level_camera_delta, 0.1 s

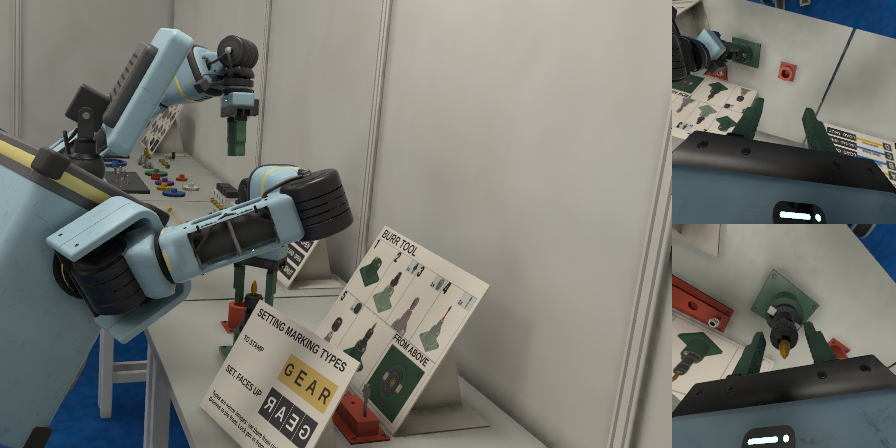R -116 502 1494, 1 100 1, -94 1 35, 54. L -195 243 1716, 6 99 -15, -36 17 92, 55. Camera 634, 2 22 98, 100 -9 0

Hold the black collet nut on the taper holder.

R500500500500501500500 L500500500
